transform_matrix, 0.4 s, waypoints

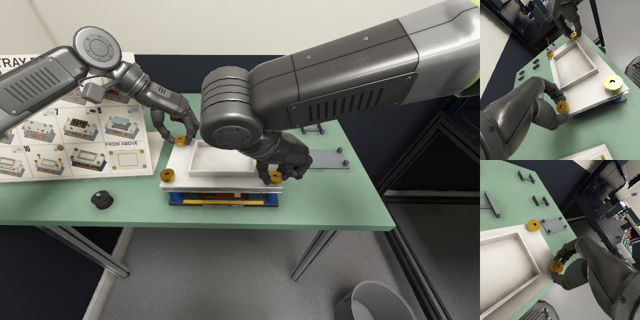R 441 -67 103, 0 0 -100, 51 -86 0, 22, tips 15 28 124, 24 65 126, 6 65 125, -10 43 56, -22 41 51. L 558 159 103, 0 0 -100, -11 99 0, 22, tips 16 -29 124, 24 -65 126, 7 -67 125, -10 -43 56, -22 -42 51. Base. Head 1 35. Camera 179 2 421, 69 1 -72, 1 -100 0
right matrix: 0.861 0.509 -0.003 0.441 0.509 -0.861 -0.001 -0.067 -0.003 0.000 -1.000 0.103; gripper: 0.022; thumb: 0.015 0.028 0.124; index: 0.024 0.065 0.126; middle: 0.006 0.065 0.125; ring: -0.010 0.043 0.056; little: -0.022 0.041 0.051
left matrix: -0.994 -0.113 0.000 0.558 -0.113 0.994 0.001 0.159 0.000 0.001 -1.000 0.103; gripper: 0.022; thumb: 0.016 -0.029 0.124; index: 0.024 -0.065 0.126; middle: 0.007 -0.067 0.125; ring: -0.010 -0.043 0.056; little: -0.022 -0.042 0.051
base: 0.000 0.000 0.000
head: 0.013 0.609

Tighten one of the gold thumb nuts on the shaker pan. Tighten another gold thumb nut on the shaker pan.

right matrix: 0.773 0.634 -0.002 0.441 0.634 -0.773 -0.006 -0.066 -0.005 0.003 -1.000 0.103; gripper: 0.028; thumb: 0.014 0.025 0.124; index: 0.024 0.068 0.126; middle: 0.006 0.068 0.125; little: -0.021 0.040 0.053
left matrix: -0.962 -0.274 -0.004 0.559 -0.274 0.962 0.005 0.160 0.002 0.005 -1.000 0.103; gripper: 0.028; thumb: 0.015 -0.025 0.124; index: 0.024 -0.069 0.126; middle: 0.007 -0.070 0.125; ring: -0.011 -0.042 0.056; little: -0.021 -0.041 0.051
